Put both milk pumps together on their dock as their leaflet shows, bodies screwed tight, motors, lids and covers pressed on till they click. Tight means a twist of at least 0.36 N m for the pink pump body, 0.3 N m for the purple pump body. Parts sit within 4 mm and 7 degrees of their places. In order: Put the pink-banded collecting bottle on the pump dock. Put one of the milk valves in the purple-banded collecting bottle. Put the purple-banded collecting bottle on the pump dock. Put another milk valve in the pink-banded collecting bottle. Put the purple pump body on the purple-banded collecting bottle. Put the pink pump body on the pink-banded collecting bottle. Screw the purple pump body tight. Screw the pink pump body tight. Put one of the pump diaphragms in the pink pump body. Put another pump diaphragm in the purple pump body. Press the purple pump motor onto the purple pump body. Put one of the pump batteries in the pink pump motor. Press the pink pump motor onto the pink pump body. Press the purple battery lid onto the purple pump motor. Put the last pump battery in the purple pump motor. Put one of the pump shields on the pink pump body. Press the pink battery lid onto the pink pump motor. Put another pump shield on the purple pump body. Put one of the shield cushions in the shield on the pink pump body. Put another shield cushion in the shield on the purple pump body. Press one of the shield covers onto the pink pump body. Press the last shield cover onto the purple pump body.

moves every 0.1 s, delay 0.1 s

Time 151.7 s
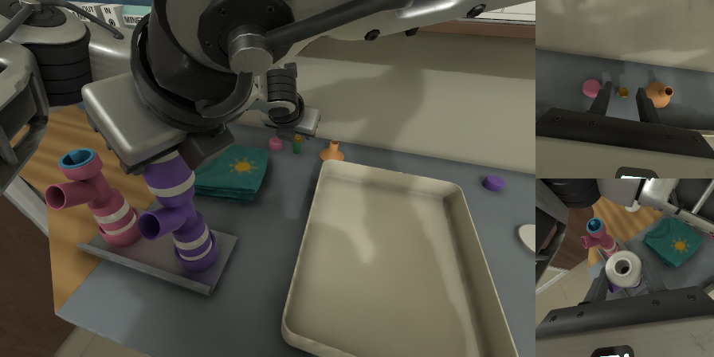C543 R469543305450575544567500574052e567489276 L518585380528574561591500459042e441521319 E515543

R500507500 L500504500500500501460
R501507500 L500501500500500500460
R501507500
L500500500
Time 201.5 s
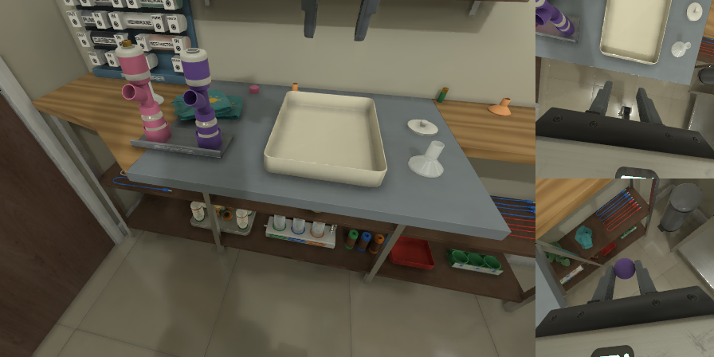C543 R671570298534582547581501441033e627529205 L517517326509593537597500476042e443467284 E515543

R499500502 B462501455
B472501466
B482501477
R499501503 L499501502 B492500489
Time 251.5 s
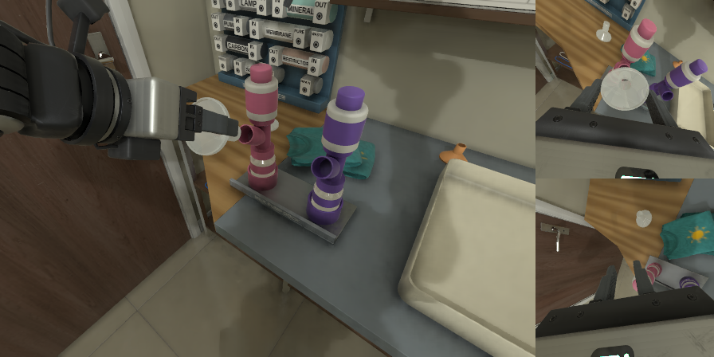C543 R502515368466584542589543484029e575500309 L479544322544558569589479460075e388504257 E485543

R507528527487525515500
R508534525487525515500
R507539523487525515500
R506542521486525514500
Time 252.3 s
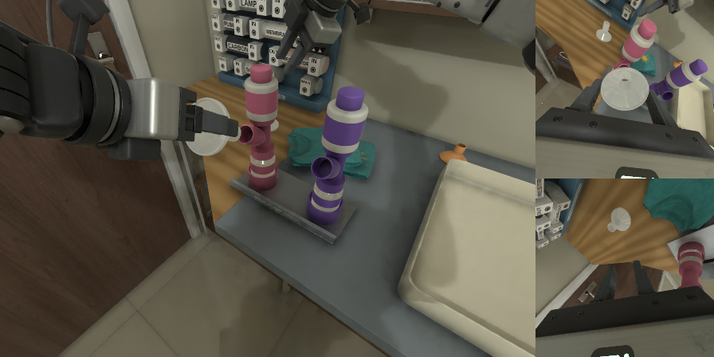C543 R507550386458585534525546415029e576517314 L479544322544558569589479460075e388504257 E485543

R499544505484525512500
R498541500484525512500e501514502
R496538496484525512500
R494533492484524511500
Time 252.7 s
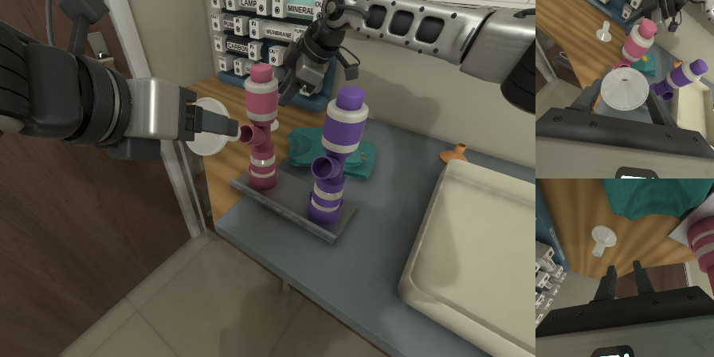C543 R506568386455584530482524405029e577524315 L479544322544558569589479460075e388504257 E485543

R493530489484523510500
R494523488487519509500
R495515490490514506500
R497507494495508503500
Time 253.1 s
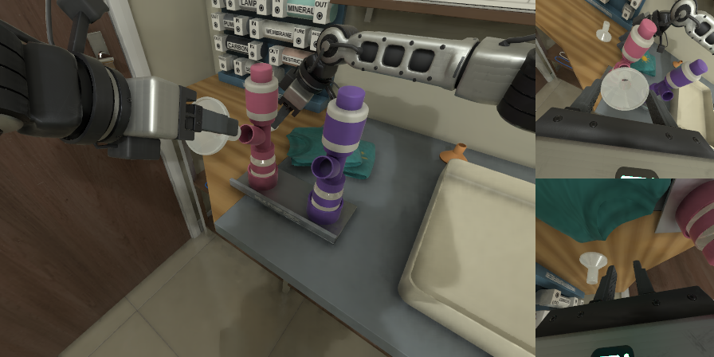C543 R503578382452584526453501412029e579528315 L479544322544558569589479460075e388503257 E485543

hold
R500500500500500500500
hold
R500501500
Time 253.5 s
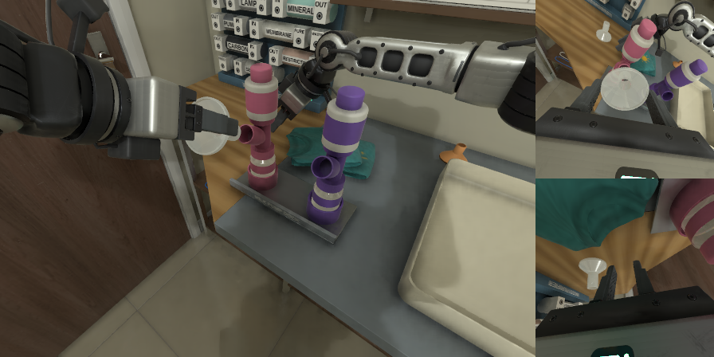C543 R503579381452584526451499413029e579528314 L479544322544558569589479460075e388504257 E485543

R499507499
R499515499
R498521499501499501500
R498523498
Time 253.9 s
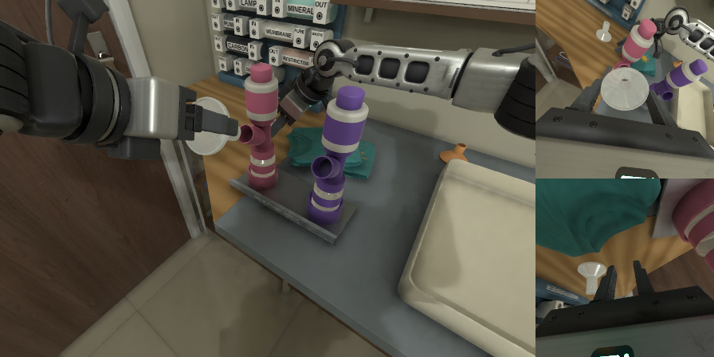C543 R502585381451583526452500412029e579531315 L479544322544558569589479460075e388504257 E485543

R500519498
R504513498
R509506499
R512503499
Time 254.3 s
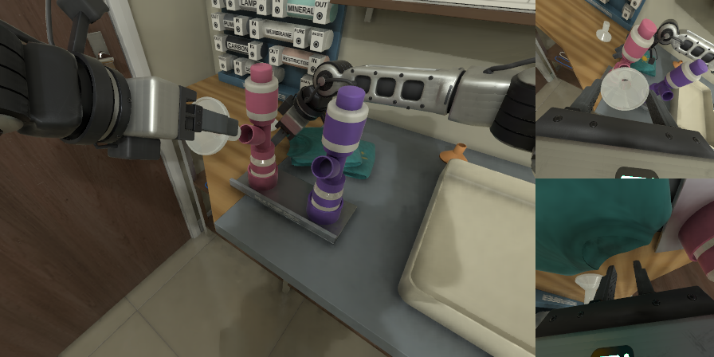C543 R504591380451583526452500412029e580534314 L479544322544558569589479460075e388504257 E485543

R513501501
R514501503
R516500505
R515500506
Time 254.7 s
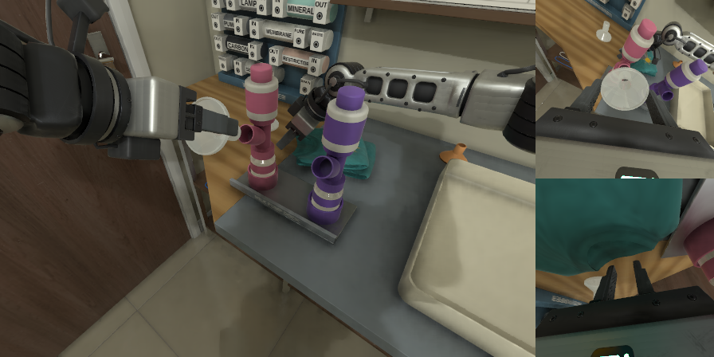C543 R510591381451583526452500412029e584534312 L479544322544558569589479460075e388504257 E485543

R515500506
R515500506
R515500506
R515500506
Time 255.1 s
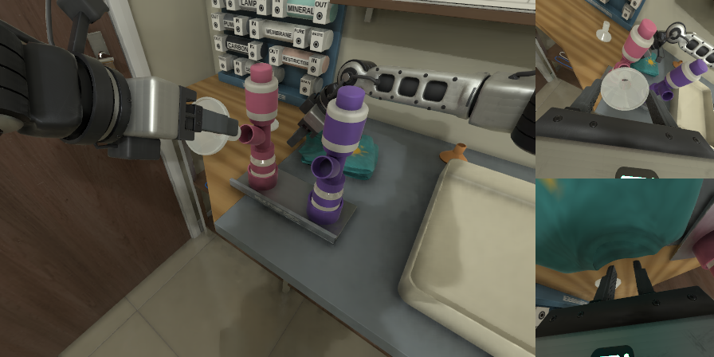C543 R517591384451583526452500412029e586535311 L479544322544558569589479460075e388504257 E485543

R515500505
R515500505
R515501506
R514501506
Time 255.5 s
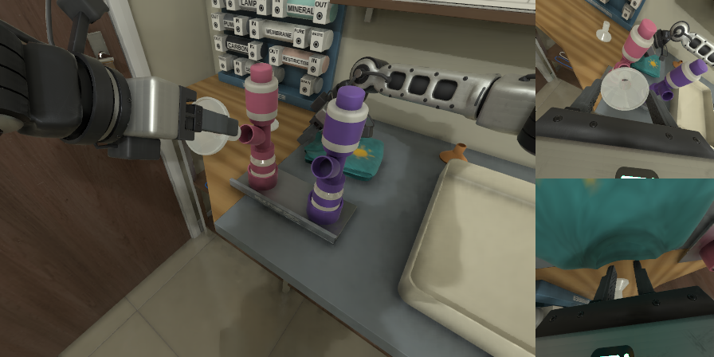C543 R523591386451583526452500412029e587536310 L479544322544558569589479460075e388504257 E485543

R512501504
R509501503
R505501502
R501500501
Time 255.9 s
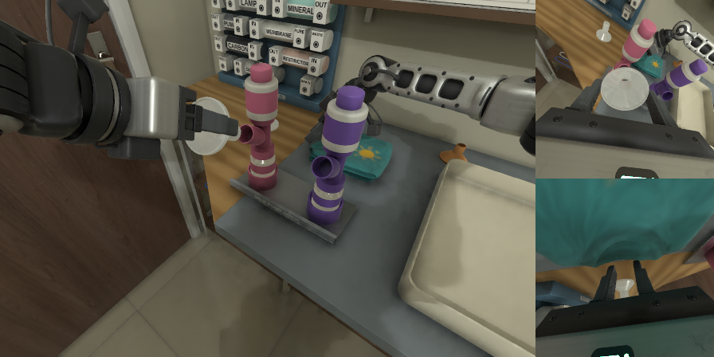C543 R527591388451583526452500412029e588536310 L479544322544558569589479460075e388504257 E485543

R498498501
R496494502
R495488503
R494482503
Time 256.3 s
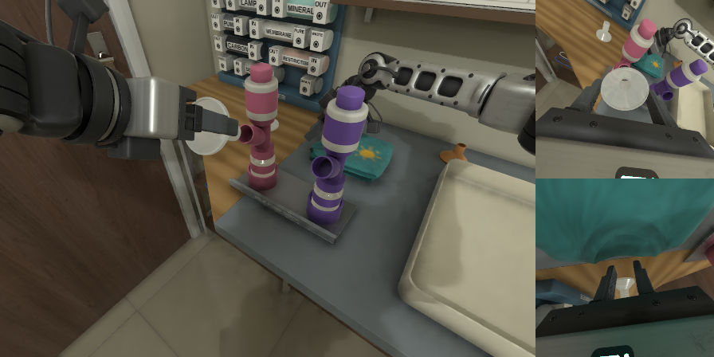C543 R526588389451583526452500412029e587535311 L479544322544558569589479460075e388504257 E485543

R495476503
R497474502
R498477501
R499483500e499489500
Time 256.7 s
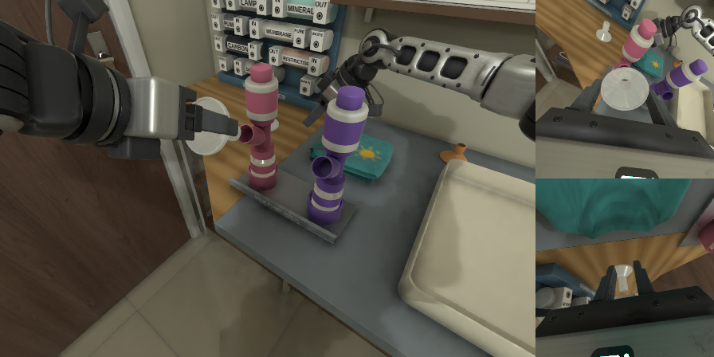C543 R525578389451583526452500412029e586531311 L479544322544558569589479460075e388504257 E485543

R499490501
hold
hold
hold
B502500505
